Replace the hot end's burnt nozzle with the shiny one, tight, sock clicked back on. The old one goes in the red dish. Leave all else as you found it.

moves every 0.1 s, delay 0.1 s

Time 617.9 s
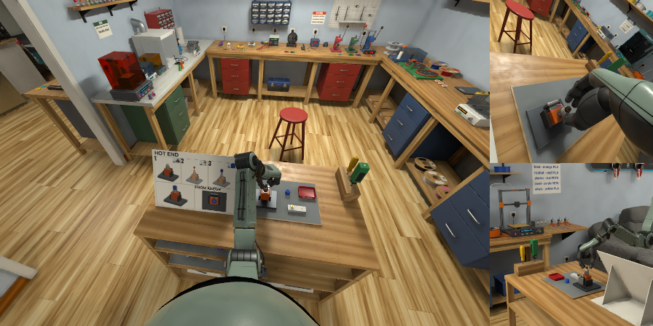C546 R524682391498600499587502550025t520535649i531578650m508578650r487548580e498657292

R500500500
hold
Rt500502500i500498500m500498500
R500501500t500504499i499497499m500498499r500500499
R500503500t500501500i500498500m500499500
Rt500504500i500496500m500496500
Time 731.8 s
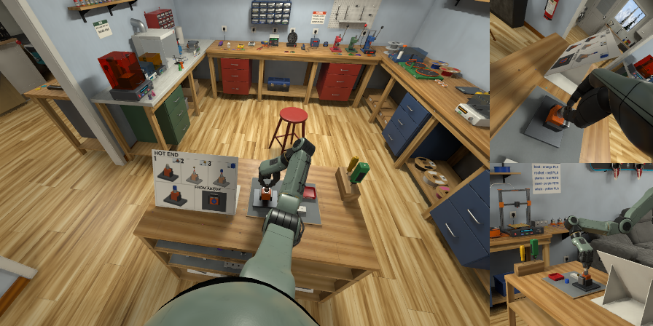C546 R525682392503600500400503504002t520542648i522571650m508554576r486552567e526629316

R499498499499482500500
R500498499500492500500
hold
hold
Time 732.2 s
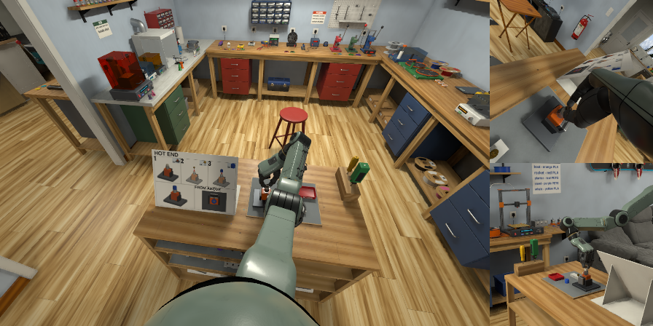C546 R524682392502600500402502483002t520542648i522571650m508554576r486552567e526623321

Rt501507498i501494498
Rt500501500i500499500
Rt500499500i500501500
hold
Rt500499500i500501500
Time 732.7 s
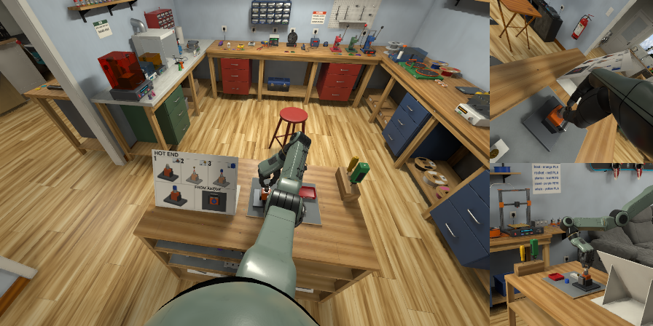C546 R525682392502600500401502483004t520540649i522572650m508554576r486552567e526623321

Ri500501500
Rt500496500i499504500
Rt500491500i498508500m500500502r500498505
Rm500498508r501496508
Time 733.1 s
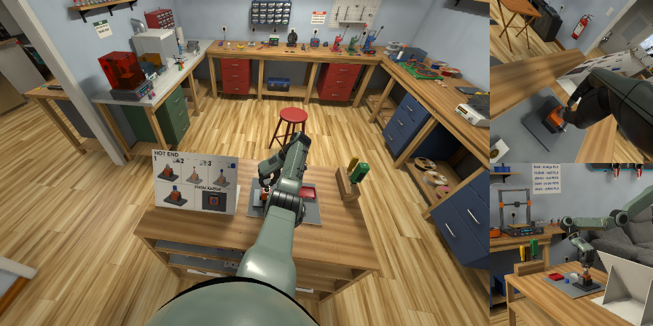C546 R525681392502600500401502483010t520536649i521576650m508554576r486552568e526623321

R500500500500499500500i499505500m500499506r501497509
Rm500499509r500499507
Ri500501500r500500505
R500500500500504500500m499500506
